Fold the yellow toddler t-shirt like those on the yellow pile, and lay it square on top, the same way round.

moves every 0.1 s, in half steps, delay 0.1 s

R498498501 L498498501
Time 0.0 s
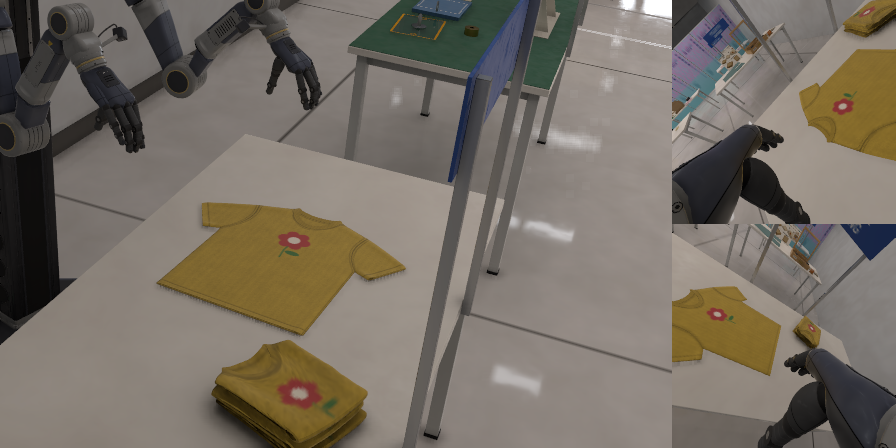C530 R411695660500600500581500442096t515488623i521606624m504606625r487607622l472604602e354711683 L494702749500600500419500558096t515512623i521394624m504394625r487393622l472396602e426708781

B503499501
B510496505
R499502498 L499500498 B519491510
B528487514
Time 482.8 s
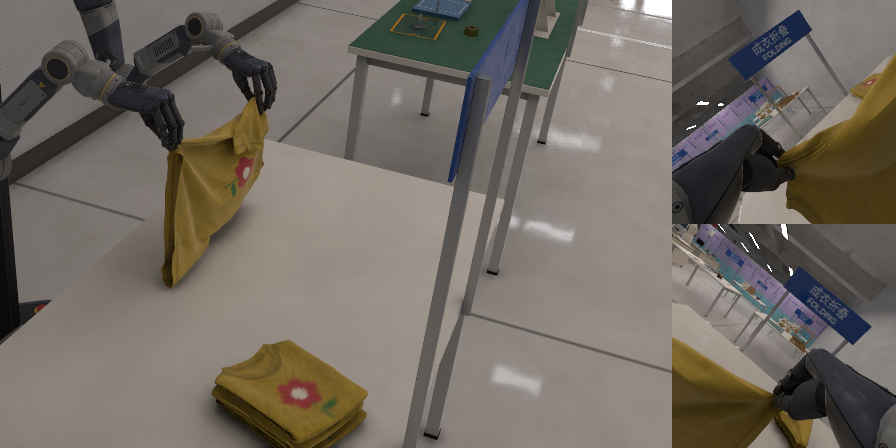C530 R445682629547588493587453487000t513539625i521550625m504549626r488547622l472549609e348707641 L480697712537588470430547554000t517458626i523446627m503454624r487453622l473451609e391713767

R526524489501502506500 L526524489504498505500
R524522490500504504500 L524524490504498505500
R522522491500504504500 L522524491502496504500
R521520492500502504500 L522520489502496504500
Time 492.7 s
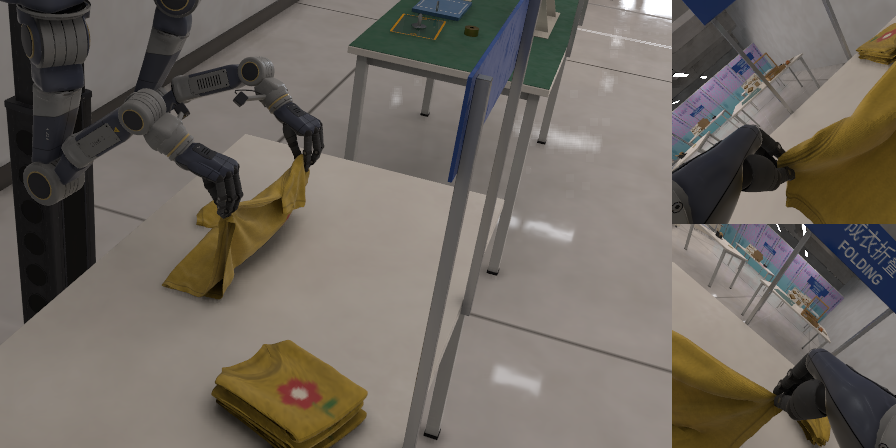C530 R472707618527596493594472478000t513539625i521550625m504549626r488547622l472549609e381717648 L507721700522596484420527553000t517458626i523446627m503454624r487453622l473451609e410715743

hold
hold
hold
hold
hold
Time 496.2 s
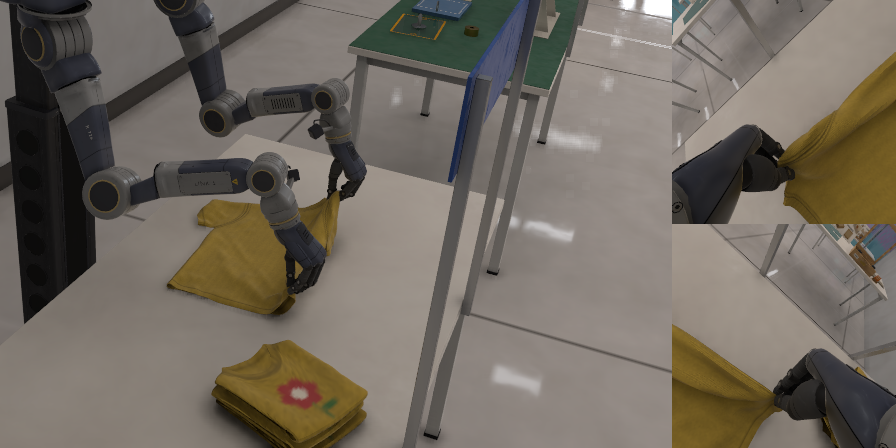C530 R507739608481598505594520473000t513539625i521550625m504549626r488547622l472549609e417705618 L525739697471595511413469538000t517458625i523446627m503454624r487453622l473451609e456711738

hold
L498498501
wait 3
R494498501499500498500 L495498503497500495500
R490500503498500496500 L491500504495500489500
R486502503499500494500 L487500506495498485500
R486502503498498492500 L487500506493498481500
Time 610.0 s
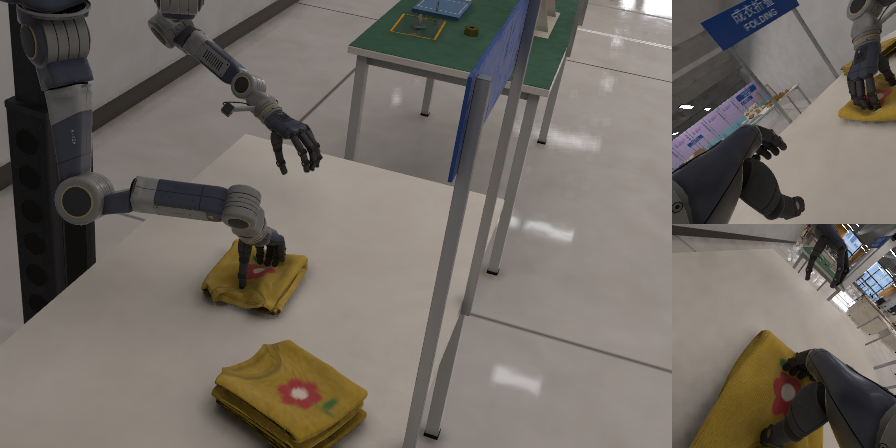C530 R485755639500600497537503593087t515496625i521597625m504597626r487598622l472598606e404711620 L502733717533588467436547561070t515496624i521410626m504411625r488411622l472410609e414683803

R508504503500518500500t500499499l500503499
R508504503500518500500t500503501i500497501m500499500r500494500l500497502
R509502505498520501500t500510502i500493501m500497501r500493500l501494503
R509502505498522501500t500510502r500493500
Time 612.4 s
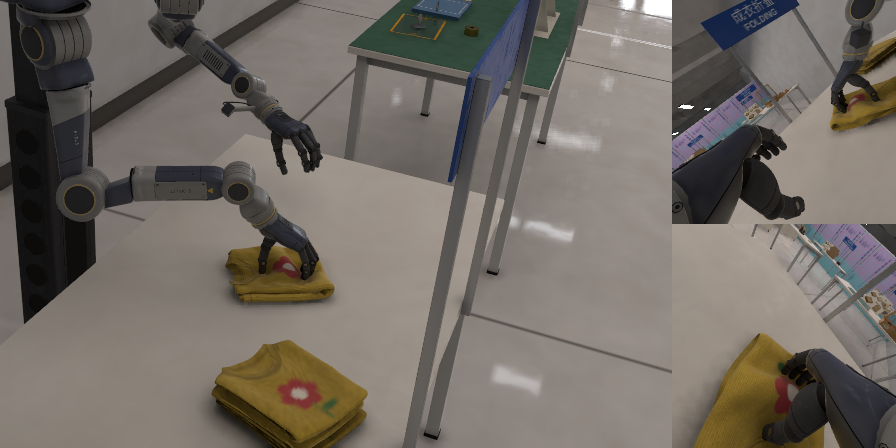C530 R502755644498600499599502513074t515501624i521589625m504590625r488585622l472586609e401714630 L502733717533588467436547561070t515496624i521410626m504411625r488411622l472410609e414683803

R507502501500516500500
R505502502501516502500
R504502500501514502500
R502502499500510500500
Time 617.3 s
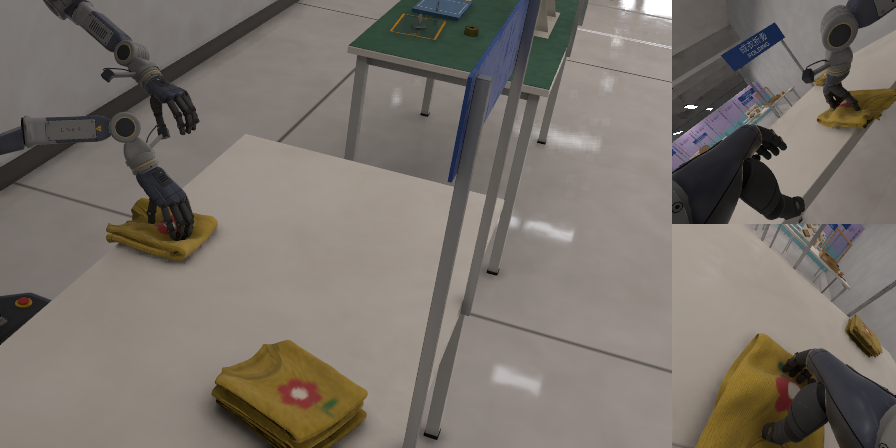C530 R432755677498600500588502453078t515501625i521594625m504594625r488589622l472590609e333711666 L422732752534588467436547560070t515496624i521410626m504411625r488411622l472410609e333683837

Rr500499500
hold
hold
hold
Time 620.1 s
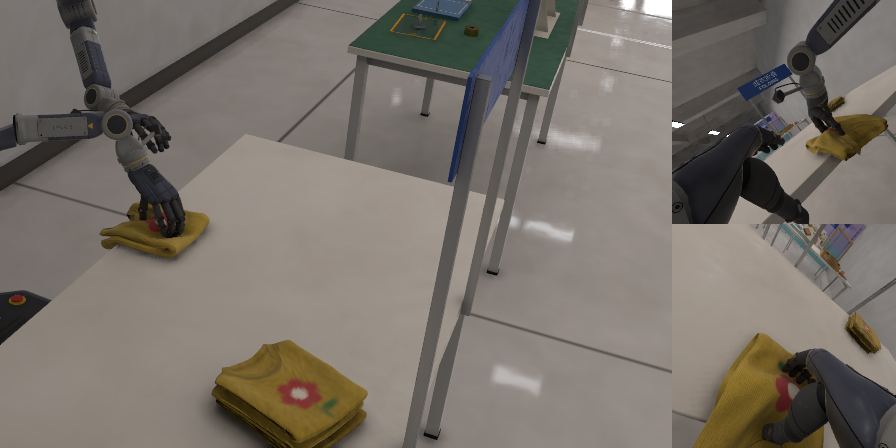C530 R430755678497600501588503453078t515501625i521594625m504594625r488588622l472590609e332711667 L411744731551567446453574548095t515508624i521398625m504398625r487397622l472398604e348691833

L481526476488502488500
L482526477488502490500
L482526477491502491500
L484524477490502489500
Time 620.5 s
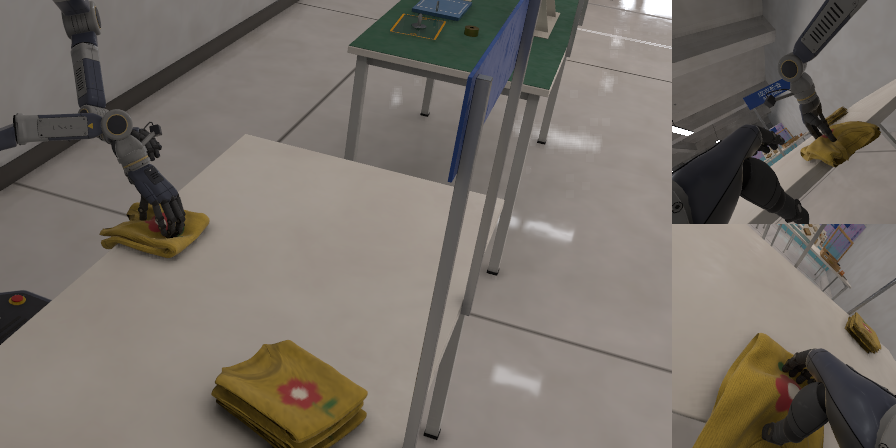C530 R430755678497600501588503453078t515501625i521594625m504594625r488588622l472590609e332711667 L407750726556557440461582542095t515508624i521398625m504398625r487397622l472398604e351698827

L486522476491502491500
L487520477492502493500
L489518478494502492500
L493516477494502492500
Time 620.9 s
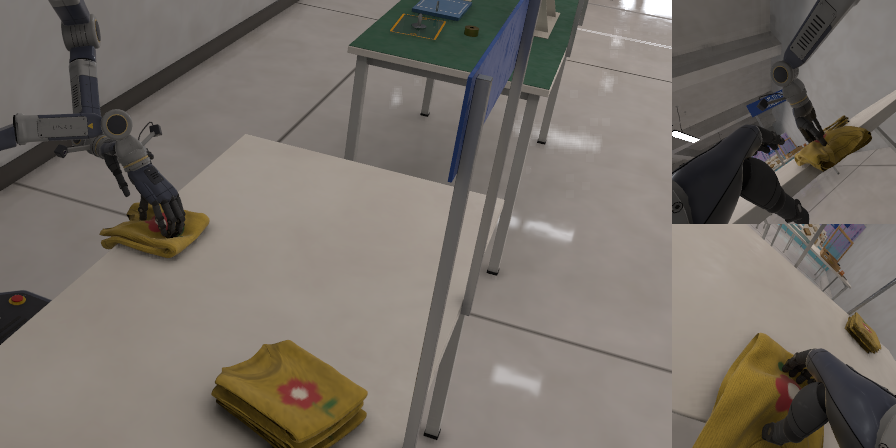C530 R430755678497600501588503453078t515501625i521594625m504594625r488588622l472590609e332711667 L404755721558549435467587536095t515508624i521398625m504398625r487397622l472398604e352703819

L496514478493500495500
L497512479495500494500
L498512481495500494500
L498510483496502495500
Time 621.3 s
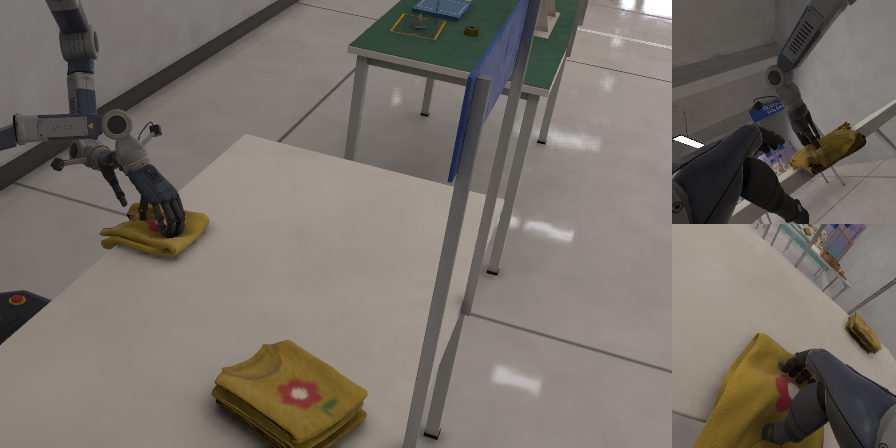C530 R430755678497600501588503453078t515501625i521594625m504594625r488588622l472590609e332711667 L404757716560543433472590532095t515508624i521398625m504398625r487397622l472398604e352708812

L499508485496502497500
L499508489496500497500
L496504493
hold
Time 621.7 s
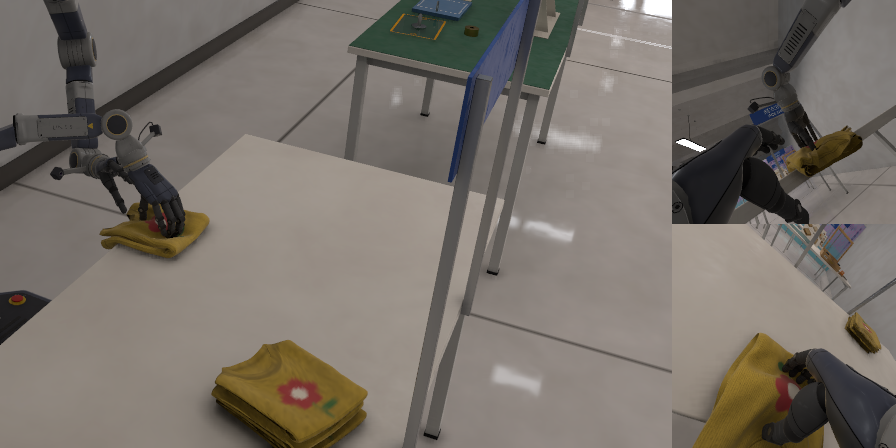C530 R430755678497600501588503453078t515501625i521594625m504594625r488588622l472590609e332711667 L404759713561539431474592529095t515508624i521398625m504398625r487397622l472398604e352710808

hold
hold
L505500496498500501500t500499500r500503500l500502501
L511500490496500502500t500491502i499503501m500502500
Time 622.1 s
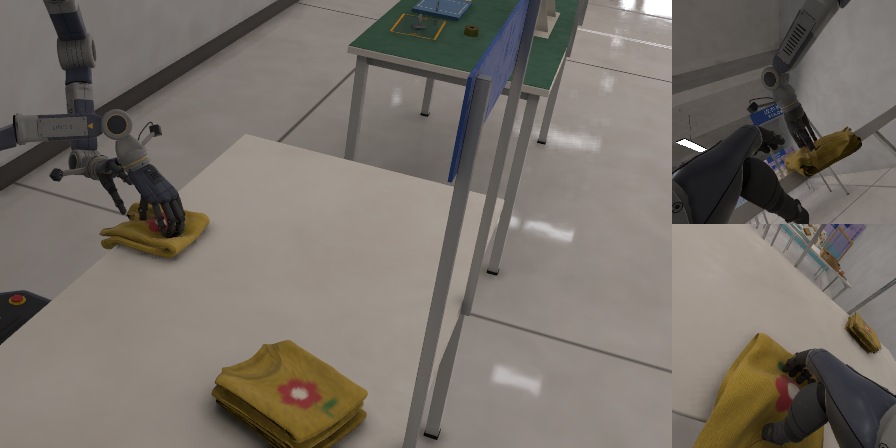C530 R430755678497600501588503453078t515501625i521594625m504594625r488588622l472590609e332711667 L404759713561539431474592529095t515508624i521398625m504398625r487398622l472399604e352710807

L515500486495498504500t500498500i500501500e506506484
L516500483494498505500t500493501i500502500
L519500480492498506500t500485501i500506501m500505500
L523500478490498507500t500501500i500497499m500501500
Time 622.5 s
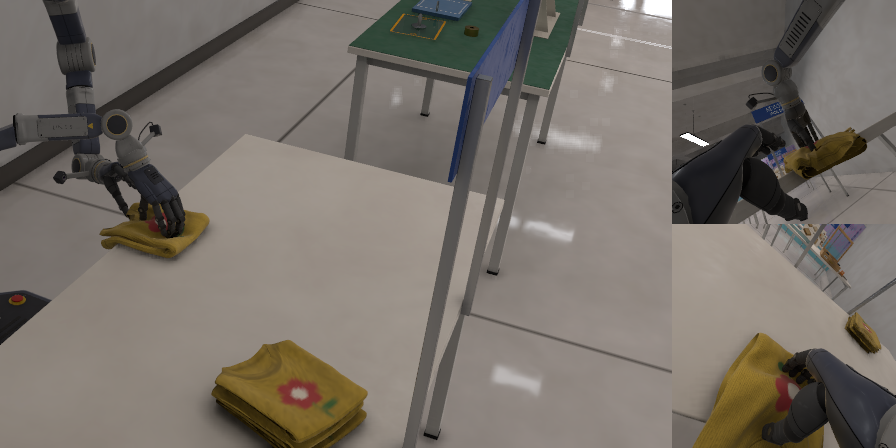C530 R430755678497600501588503453078t515501625i521594625m504594625r488588622l472590609e332711667 L408760709560538430470592524081t515499626i521405627m504401625r488400622l472400605e352712803

L524500475492500506500t500494500i500498499m500503500
L524500475494500505500t500511498i500491497m500498500
L524498475495498504500e481512460
L525498474
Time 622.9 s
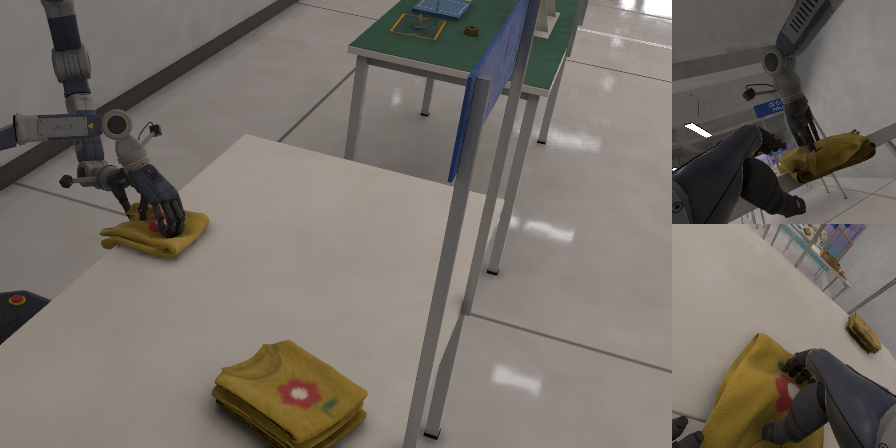C530 R430755678497600501588503453078t515501625i521594625m504594625r488588622l472590609e332711667 L414760703559537428466592519085t515502625i521404627m504401625r488400622l472400605e349714795

L524498475
L521498474
L520498477
L515498480
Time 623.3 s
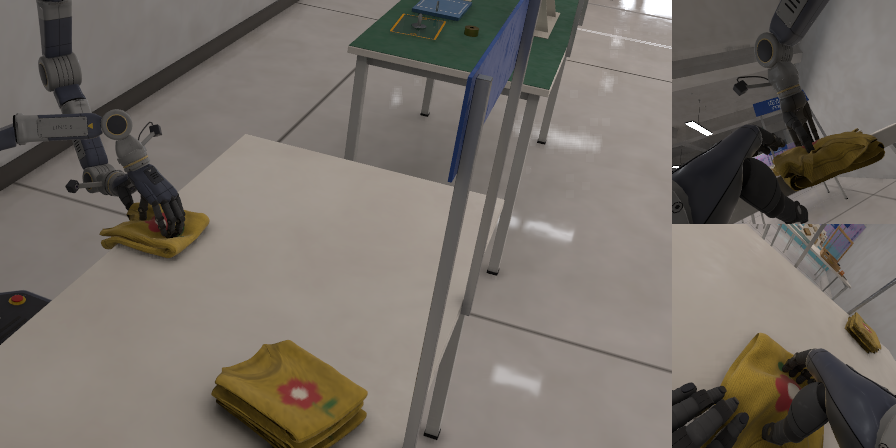C530 R430755678497600501588503453078t515501625i521594625m504594625r488588622l472590609e332711667 L419759697559537428465592519089t515505624i521403627m504401625r488400622l472400605e345716784

L510500484
L509500487
hold
hold
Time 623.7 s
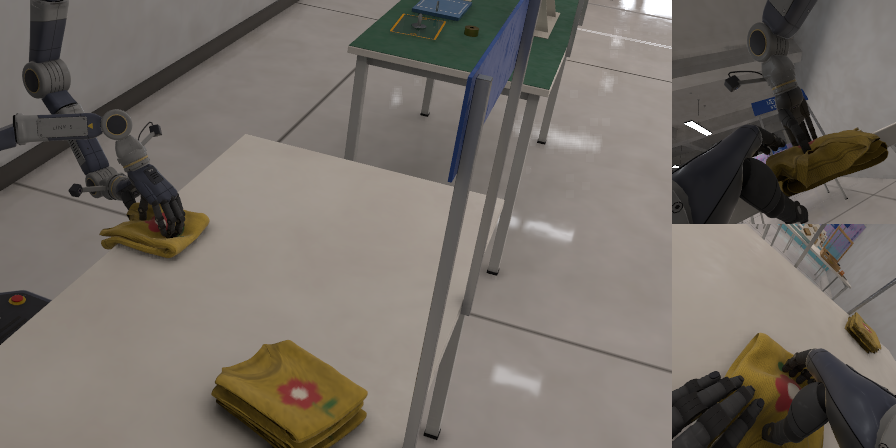C530 R430755678497600501588503453078t515501625i521594625m504594625r488588622l472590609e332711667 L421760694559537428465592519089t515505624i521403627m504401625r488400622l472400605e341717775

hold
hold
hold
hold
L498496501
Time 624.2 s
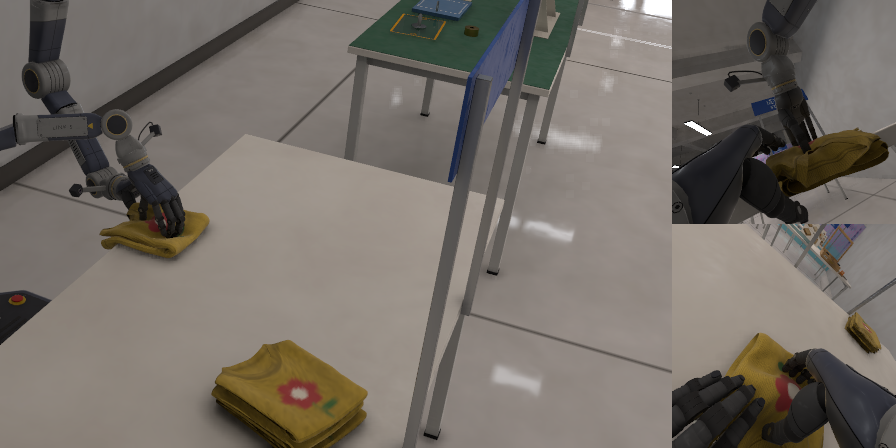C530 R430755678497600501588503453078t515501625i521594625m504594625r488588622l472590609e332711667 L421760694559537428465592519089t515505624i521403627m504401625r488400622l472400605e341717775

hold
L497496499
hold
hold
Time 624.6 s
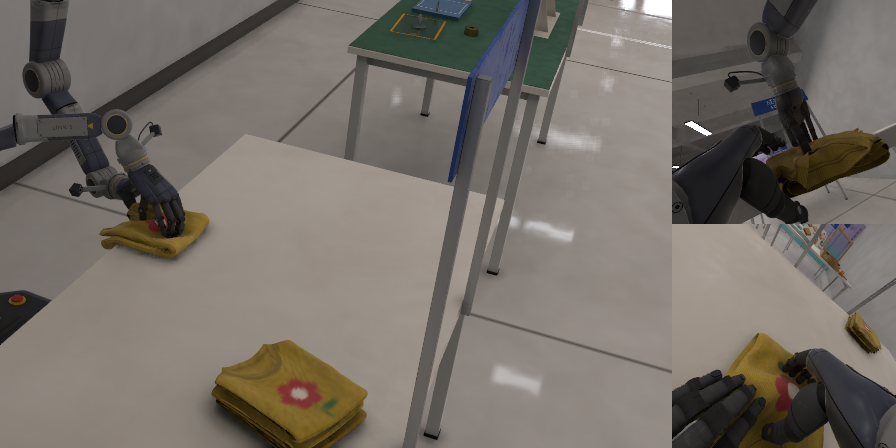C530 R430755678497600501588503453078t515501625i521594625m504594625r488588622l472590609e332711667 L421759694559537428465592519089t515505624i521403627m504401625r488400622l472400605e341717776

hold
L496494502502500499500t500491500i500501499m500508500r500508500l501504502
L494490501504500498500t500488500i500505499m500512500r500512500l501507503
L492490502505500497500l501508503
L492490502505500497500t500496500m500505500r500505500l500503501e512500534
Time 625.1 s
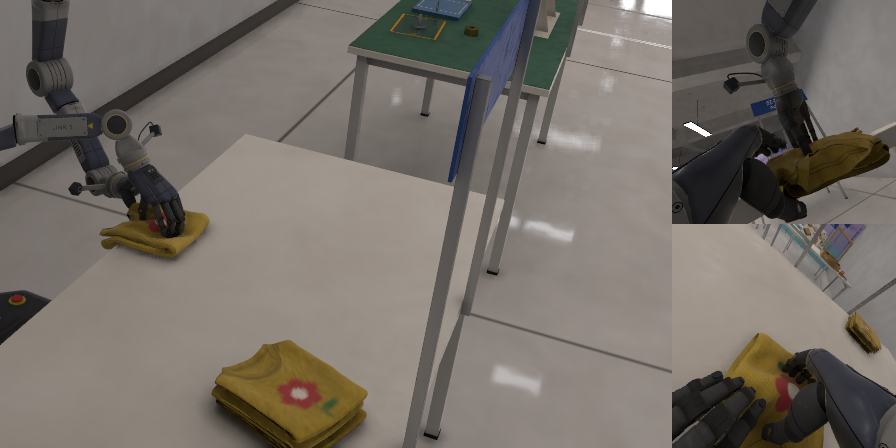C530 R430755678497600501588503453078t515501625i521594625m504594625r488588622l472590609e332711667 L421758694559538429466592520073t515496624i520407627m504410625r488409622l473405607e344717782

Lt500499500i501504499l500503501
L498496501t500492500i500498500m500502500r500502500l500503501
Lt500499500i500500499m500501500r500501500l500502501
Lt500497500i500500499m500501500r500504500l500505501
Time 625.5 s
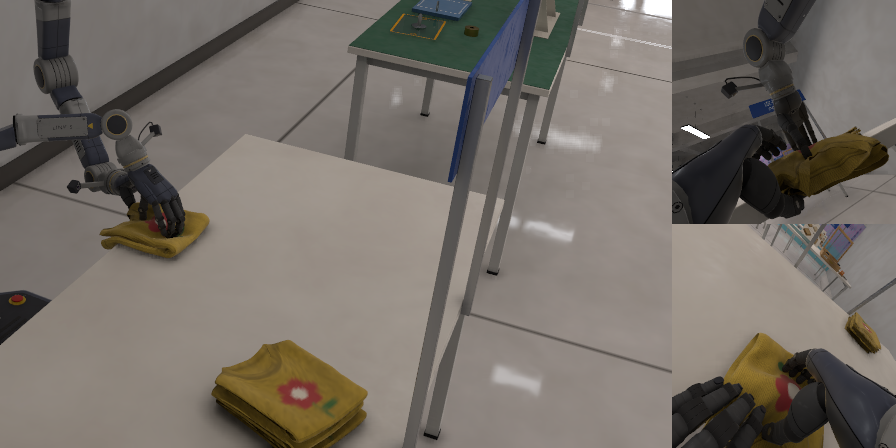C530 R430755678497600501588503453078t515501625i521594625m504594625r488588622l472590609e332711667 L420757694559539429467592522065t515491624i521409626m504413625r488412622l473410609e344717785

Lt500504500i500504500m500499500r500499500l500500501
Lr500499500
L498500501l500499500
Li500501500l500499500
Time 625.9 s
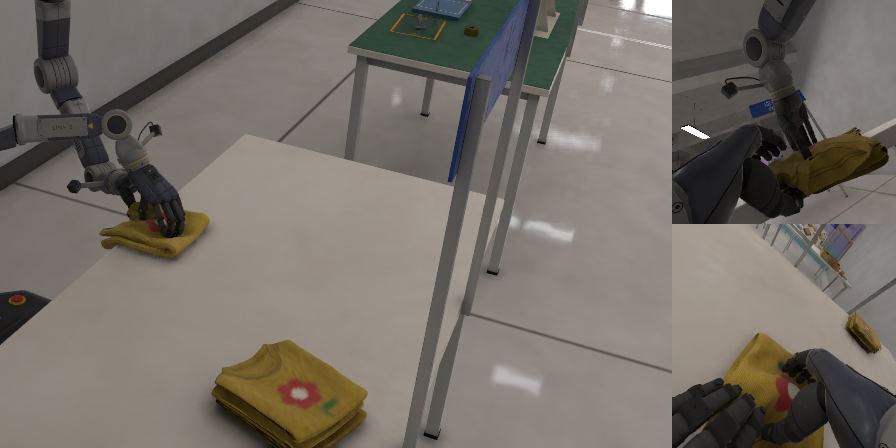C530 R430755678497600501588503453078t515501625i521594625m504594625r488588622l472590609e332711667 L420757694559539429467592522066t515493624i521412626m504413625r488412622l473411609e344717784

hold
hold
L495494503503502496500t500492500i500506500m500508500r500508500l500509500
L490492503506502495500t500488500i500511500m500512500r500512500l500512500
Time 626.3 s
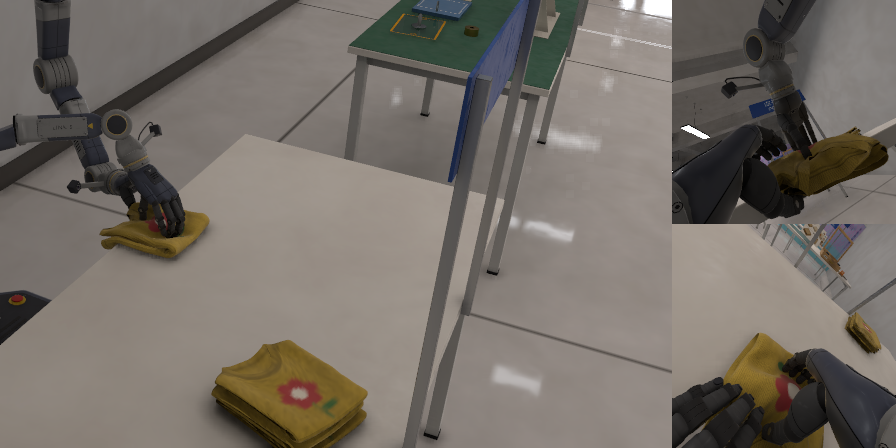C530 R430755678497600501588503453078t515501625i521594625m504594625r488588622l472590609e332711667 L420757694559539429467592523066t515494624i521413626m504413625r488412622l472410609e345717785

L488490503506502495500i500511500
L490490503505502493500t500497500i500504500r500505500
L494494501t500498500i500503500
Lt501489498i500507499m500504499r500506500l500505500
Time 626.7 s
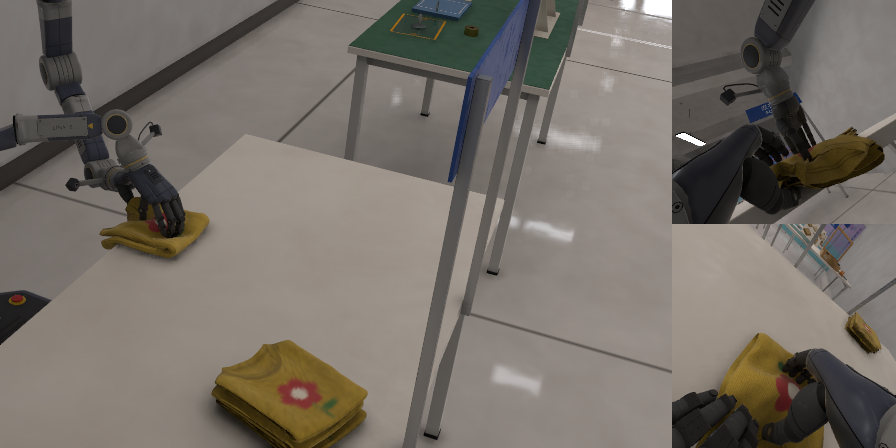C530 R430755678497600501588503453078t515501625i521594625m504594625r488588622l472590609e332711667 L419756695560539430472592527045t515484625i521423626m504424625r488424622l472422609e346716789

Lt502476494i500514497m500507498
Lt500501500i501500500m500499500r500499500l500499500
Lt499508502i500495501m500497501r500496500
hold
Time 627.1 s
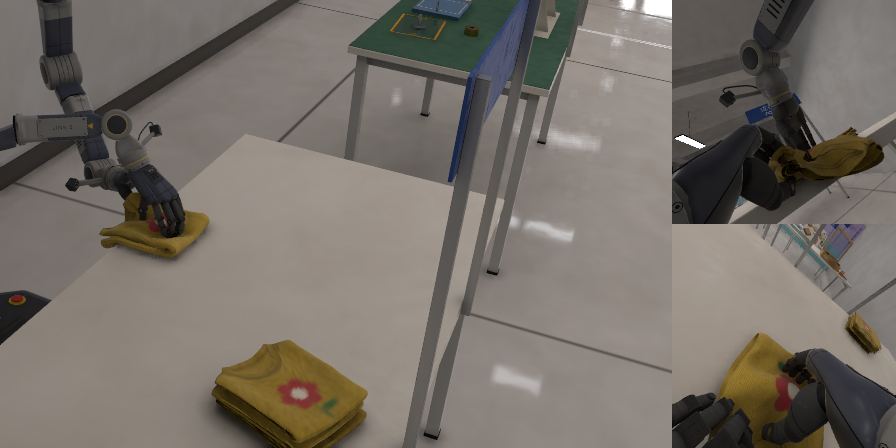C530 R430755678497600501588503453078t515501625i521594625m504594625r488588622l472590609e332711667 L419755695560539430472592527028t516472623i521430625m504427625r488427622l472425609e346716789

hold
hold
hold
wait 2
L495500503502500499500t500495500i500504500m500503500r500503500l500503500
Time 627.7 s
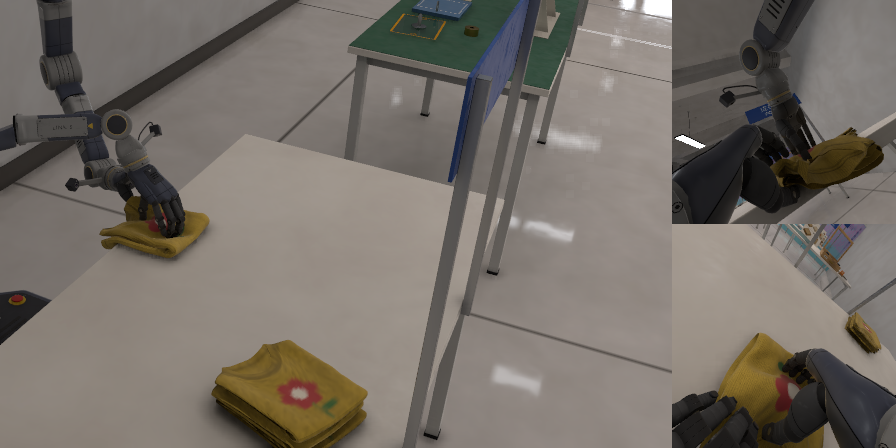C530 R430755678497600501588503453078t515501625i521594625m504594625r488588622l472590609e332711667 L418755695560539430472592527042t515481625i521425626m504425625r488424622l472422609e346716789

L493502504503500496500t500493500i500506500m500505500r500505500l500506500
L495502503503500496500i500506500m500505500r500505500
L494500501503500496500i500502500m500501500r500507500l500507500
Lt501488497i500507498m500503499r500507500l500506500
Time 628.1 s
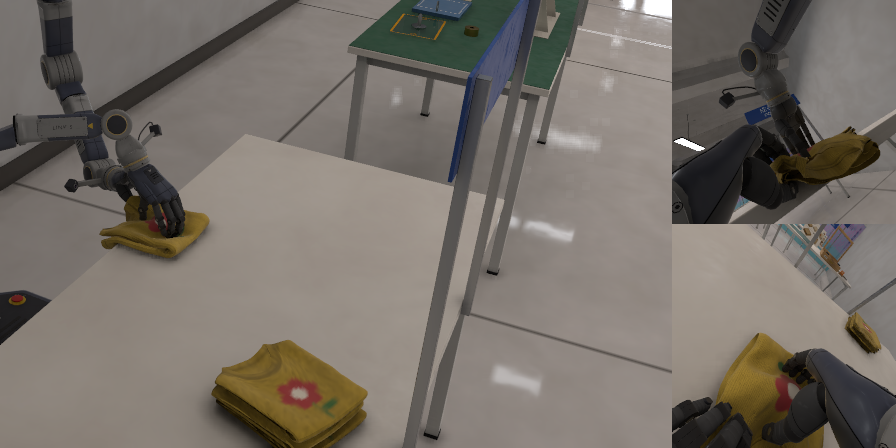C530 R430755678497600501588503453078t515501625i521594625m504594625r488588622l472590609e332711667 L418756696561539431474592529030t515475625i521431626m504429625r488430622l472429609e347716790

L498500501t502480494i500511497m500506498r500507500l500506500
L498500501t501485496i500508498m500505499
Lt500496499i500502500m500502500
Lt499504502i500499501r500502500l500502500
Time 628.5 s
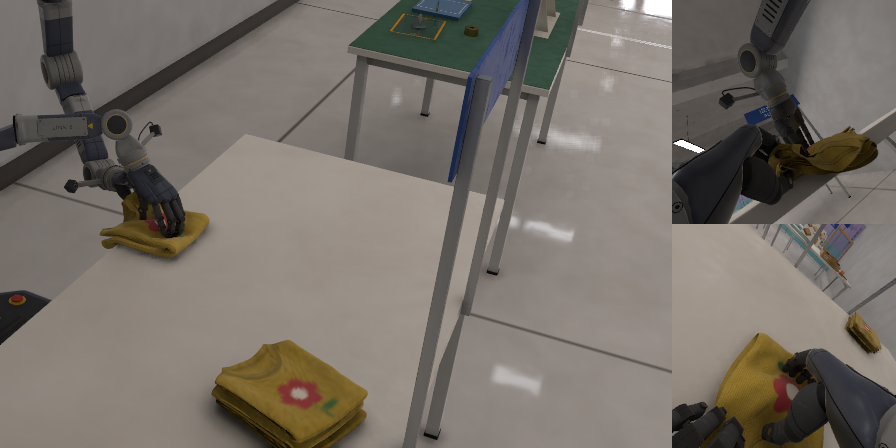C530 R430755678497600501588503453078t515501625i521594625m504594625r488588622l472590609e332711667 L417756696561539431474592529010t516461621i521438624m504434624r488436622l472434609e346716790

Lt499505502r500502500
Lr500502500l500502500
Lm500501500r500502500l500502500
Lt501492498i500505499m500503500
Lt502481493i500511497m500506499
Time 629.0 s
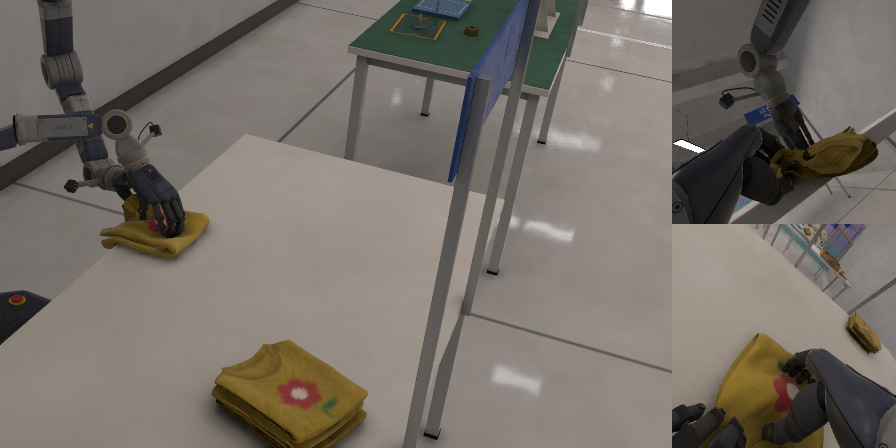C530 R430755678497600501588503453078t515501625i521594625m504594625r488588622l472590609e332711667 L417756696561539431474592529015t515466623i521437625m504434625r488439622l472437609e347716790

Lt503474489i500514496m500508498r500501500l501501500
Li499513496m500507498r500502500l501502500
Li499514495m500506498r500503500
L496500502t502479490i499515495m501507498l500503500
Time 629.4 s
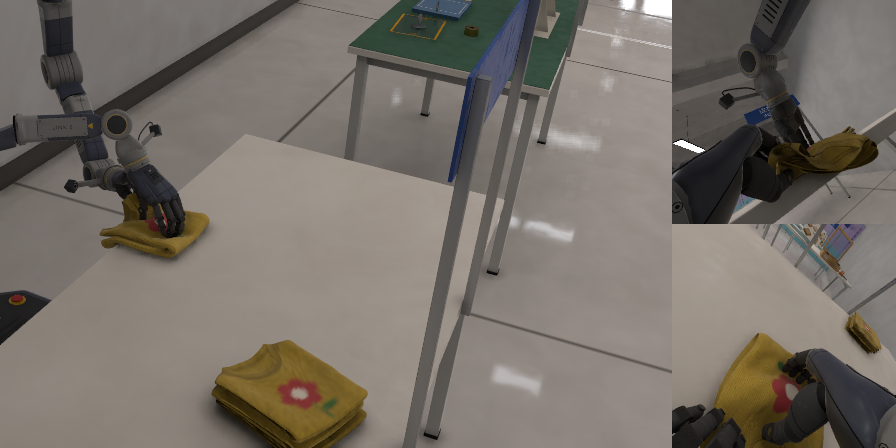C530 R430755678497600501588503453078t515501625i521594625m504594625r488588622l472590609e332711667 L417756696561539431474592529005t516459622i521439625m504438624r488440622l473439609e347716790

Lr500503499
Lt502478490
Li499516494m500507497l500501500
L497500499t502477489r500502500l500501500
Li499517494m500508497
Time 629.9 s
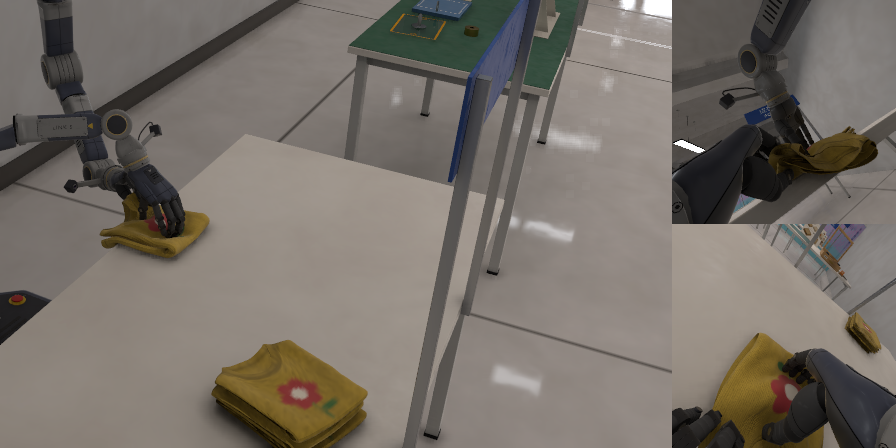C530 R430755678497600501588503453078t515501625i521594625m504594625r488588622l472590609e332711667 L417756696561539431474592529004t516459622i521439625m504439624r487442622l472441609e347716790

Lr500502500l500501500
hold
Ll500501500
Lt502476489r500502500
hold
hold
Li499518493m500508497l500501500
hold
Lr500502499
hold
Lt503475488
hold
hold
hold
Lm501508497
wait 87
R498486501499500498500
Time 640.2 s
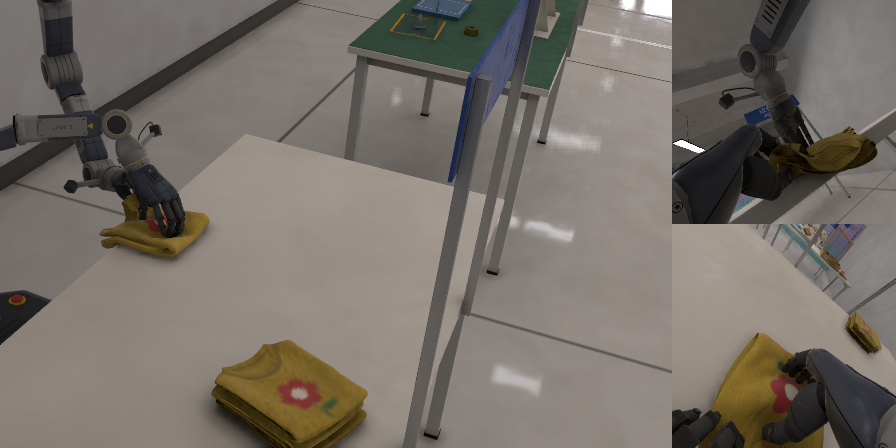C530 R430755678497600501588503453078t515501625i521594625m504594625r488588622l472590609e332711667 L417756696561539431474592529004t516459623i521439625m504440625r487444622l472444609e346716790

R496470500498498496500t500499500i500501500m500501500r500502500l500502499
R496464500498498496500t500495500i500504500m500504500r500508500l500507497
R496464500497498495500t500492500i500508500m500508500r500513500l500510496
R493466499496494493500t500492499i500505500l500510496
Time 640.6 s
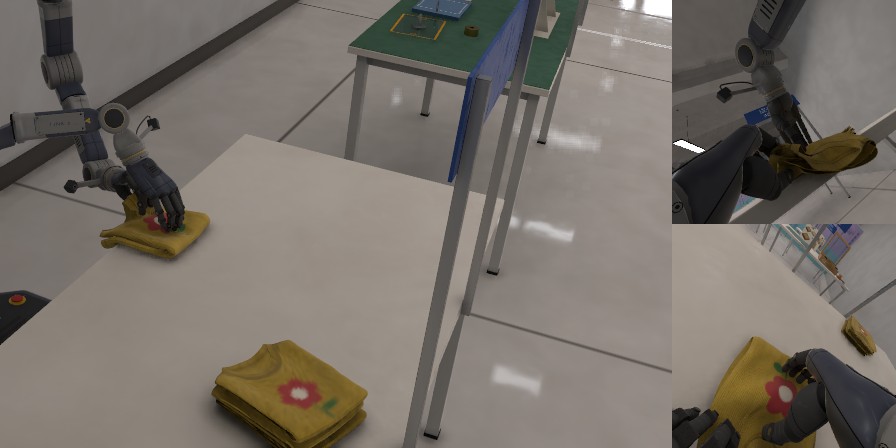C530 R429749678499600499589500454083t515498625i521596625m504596625r488593622l472594607e331711667 L417756696561539431474592529004t516459623i521439625m504440625r487444622l472444609e346716790

R488470497496490493500i500504500r500507500
R483470493498490492500t500498500
R479470488498488492500
R473474486496488491500
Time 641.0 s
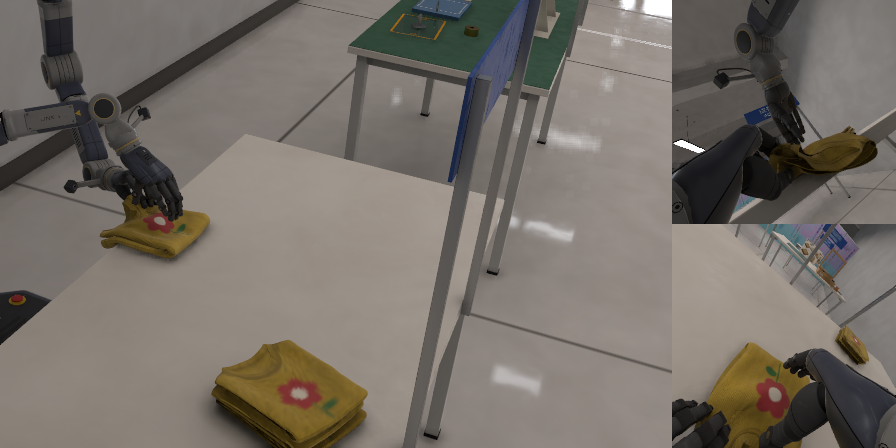C530 R427742676506600497592494461096t515491624i521602625m504602625r488603622l472600605e325713667 L417756696561539431474592529004t516459623i521439625m504440625r487444622l472444609e346716790

R471476485496488491500
R471480485496488491500
R470486488497490490500
R469492491497488490500
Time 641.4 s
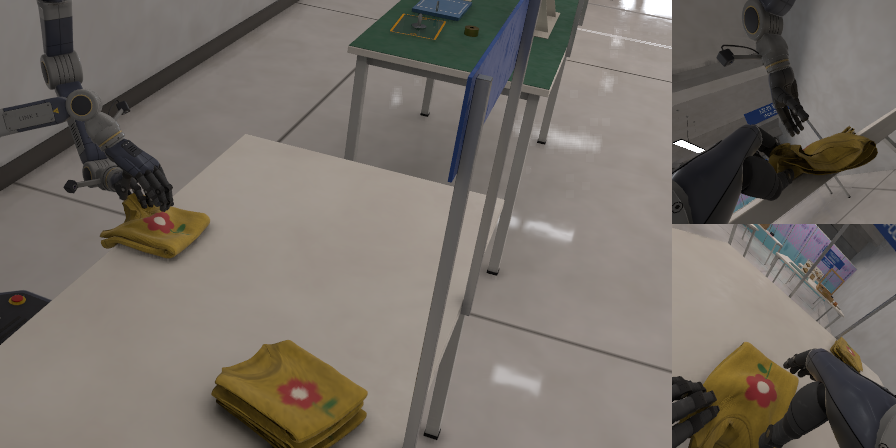C530 R421738673513599495594486470096t515491624i521602625m504602625r488603622l472600605e315716670 L417756696561539431474592529004t516459623i521439625m504440625r487444622l472444609e346716790

R469496491498486487500
R467496492498486487500
R464496491498488487500
R463498492498488487500
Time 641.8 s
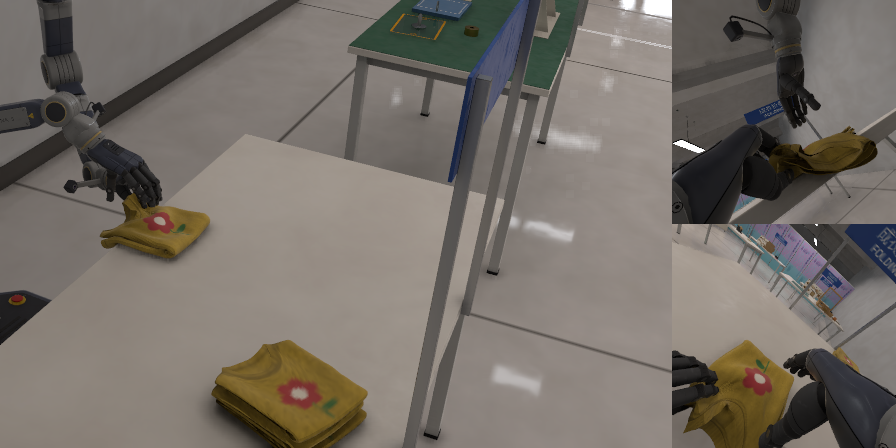C530 R414736671522597495595477480096t515491624i521602625m504602625r488603622l472600605e302717678 L417756696561539431474592529004t516459623i521439625m504440625r487444622l472444609e346716790

R462500494498486487500
R462498494497486486500
R461500497497488486500
R467512509501496488500
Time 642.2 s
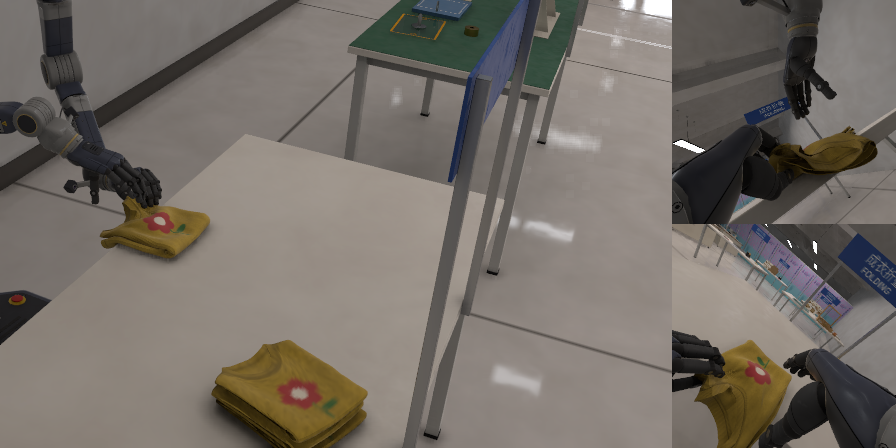C530 R407736670533594496594467490096t515491624i521602625m504602625r488603622l472600605e290715690 L417756696561539431474592529004t516459623i521439625m504440625r487444622l472444609e346716790

R475524521505504488500
R475530526506508490500
R472532525505508491500
R470532521505506491500
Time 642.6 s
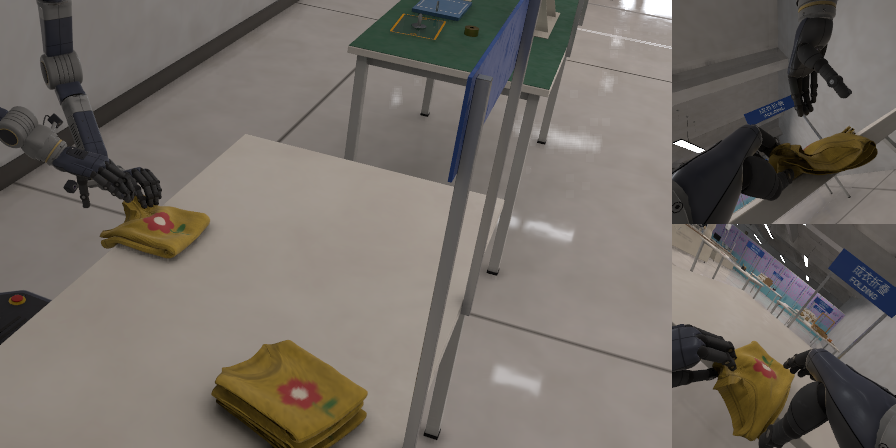C530 R401741674541591498590460486096t515491624i521602625m504602625r488603622l472600605e281711698 L417756696561539431474592529004t516459623i521439625m504440625r487444622l472444609e346716790

R468532516502504490500
R469530509499502489500
R472524502499502489500
R477518498498502487500
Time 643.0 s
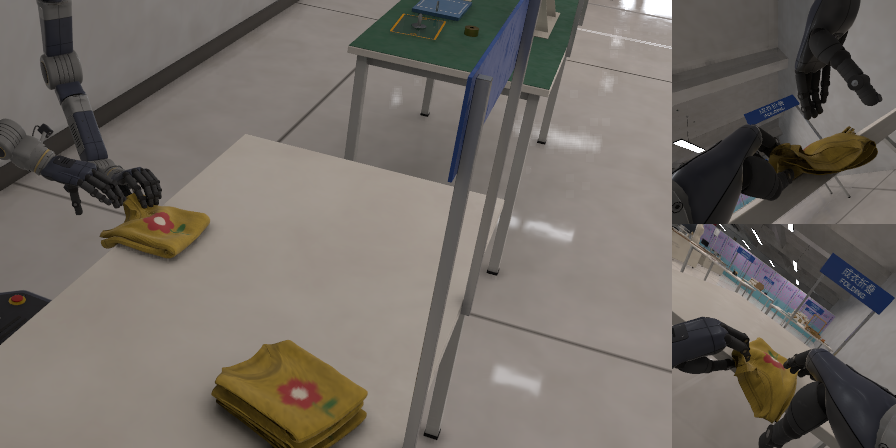C530 R395748677548588498586453483096t515491624i521602625m504602625r488603622l472600605e272707698 L417756696561539431474592529004t516459623i521439625m504440625r487444622l472444609e346716790

R481512494496502487500
R488504488495502485500
R494496483494502483500
R499494480493502481500
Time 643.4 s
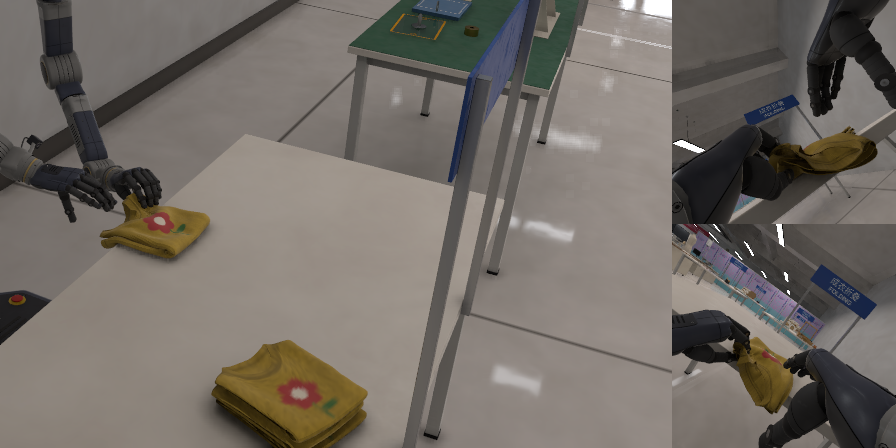C530 R392750675557582494580443484096t515491624i521602625m504602625r488603622l472600605e266706689 L417756696561539431474592529004t516459623i521439625m504440625r487444622l472444609e346716790

R500496482493502481500
R500496487495500480500
R498498487496498482500
R495502489495496485500
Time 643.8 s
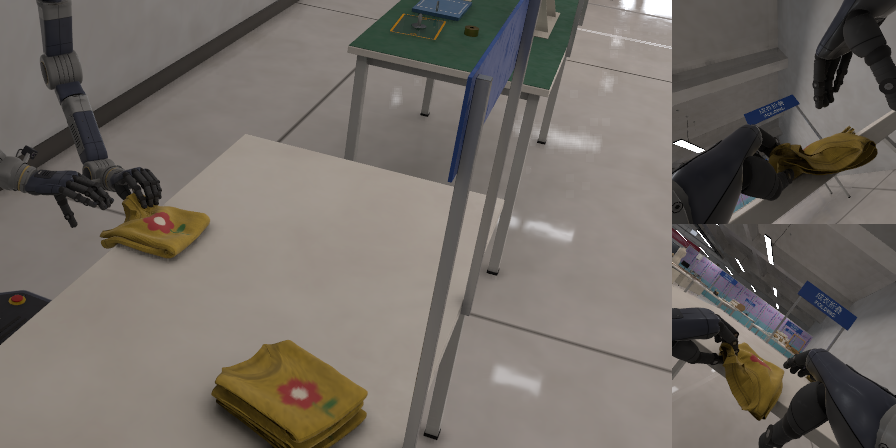C530 R392748671568572490571431486096t515491624i521602625m504602625r488603622l472600605e265706679 L417756696561539431474592529004t516459623i521439625m504440625r487444622l472444609e346716790

R491506491495496485500e502498459
R489510492495496485500
R490510494495496485500
R489512496496496487500
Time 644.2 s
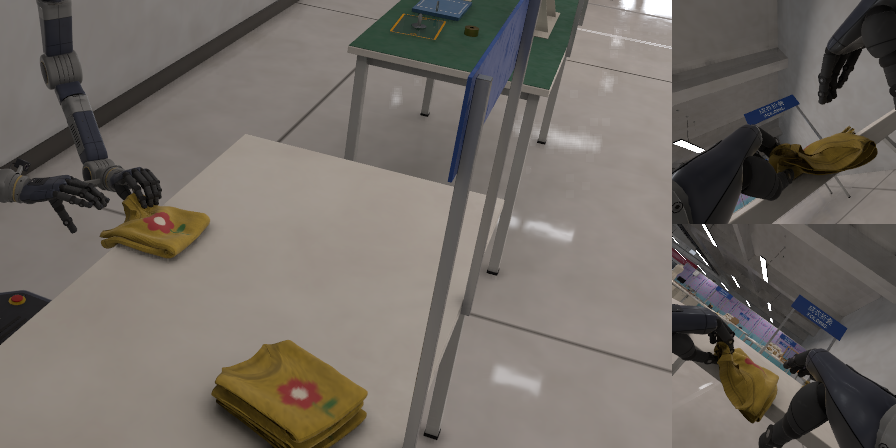C530 R391750669577563490563423491096t515491624i521602625m504602625r488603622l472600605e266706672 L417756696561539431474592529004t516459623i521439625m504440625r487444622l472444609e346716790

R488514497498494487500
R488516497498492487500
R487518500497492488500
R487518500498494487500
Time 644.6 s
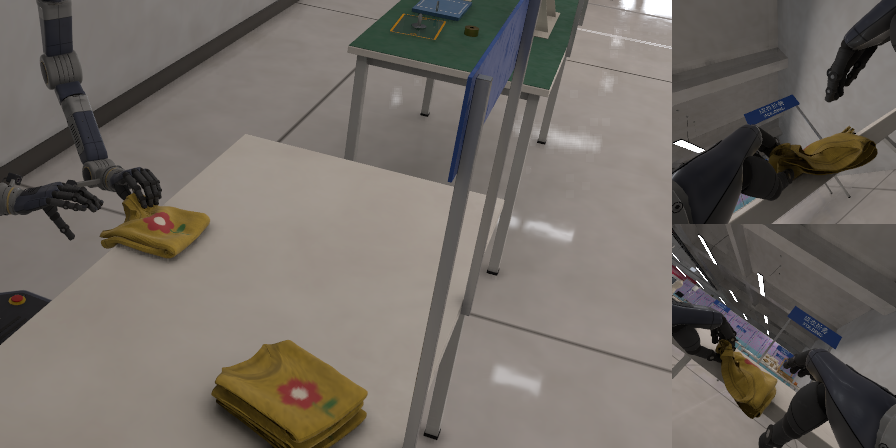C530 R389753668583555493555417496096t515491624i521602625m504602625r488603622l472600605e268706667 L417756696561539431474592529004t516459623i521439625m504440625r487444622l472444609e346716790

R487518500499494489500
R487520502499492489500
R488520503499492489500
R491518504502492490500
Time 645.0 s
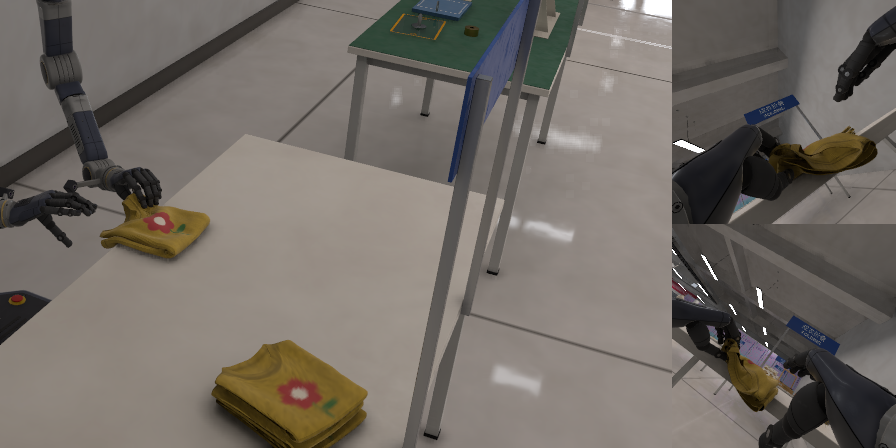C530 R386757669588548497548412500096t515491624i521602625m504602625r488603622l472600605e271708666 L417756696561539431474592529004t516459623i521439625m504440625r487444622l472444609e346716790

R494516505502494490500
R496516506501494488500
R497514508502494490500
R498508505502496495500
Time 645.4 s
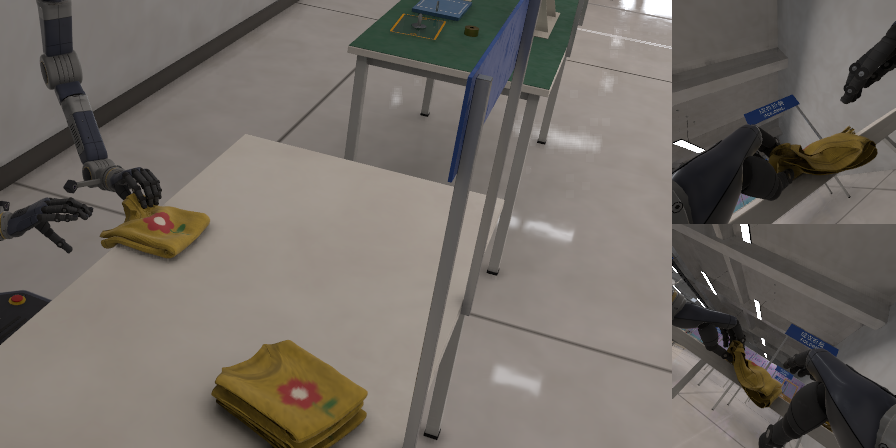C530 R386760670592540502540408501096t515491624i521602625m504602625r488603622l472600605e277710666 L417756696561539431474592529004t516459623i521439625m504440625r487444622l472444609e346716790

hold
hold
hold
hold
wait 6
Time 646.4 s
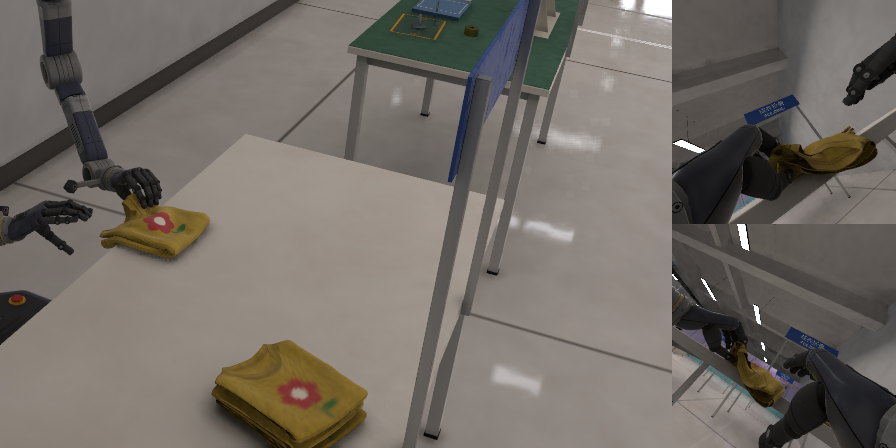C530 R386761670592539503539408501096t515491624i521602625m504602625r488603622l472600605e277710666 L417756696561539431474592529004t516459623i521439625m504440625r487444622l472444609e346716790

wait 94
R500500500
R506500499
R513500500
R520500499
R525500497
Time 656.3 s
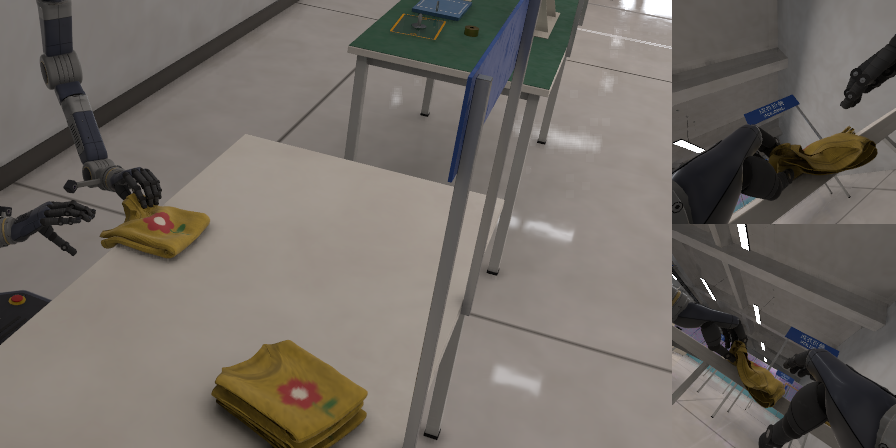C530 R389761670592539503539408501096t515491624i521602625m504602625r488603622l472600605e280711667 L417756696561539431474592529004t516459623i521439625m504440625r487444622l472444609e346716790

R530498499
R532498498
R535500499
R535500499
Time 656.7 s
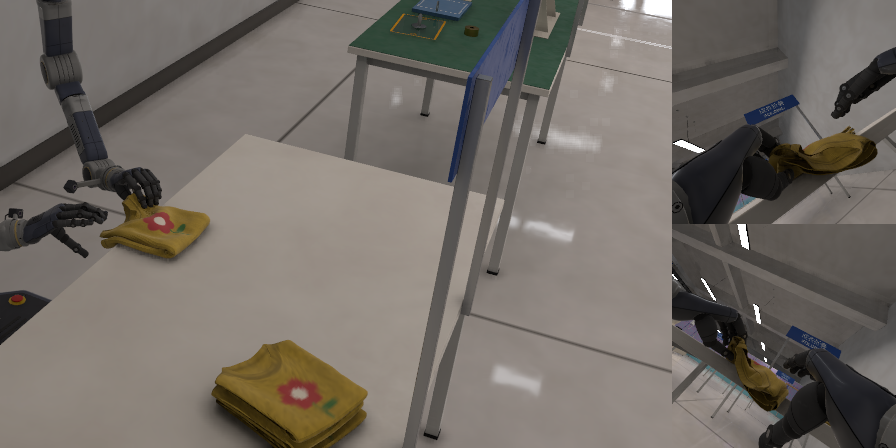C530 R396761669592539503539408501096t515491624i521602625m504602625r488603622l472600605e285714670 L417756696561539431474592529004t516459623i521439625m504440625r487444622l472444609e346716790

R535498499
R537496498
R536498500
R534498501
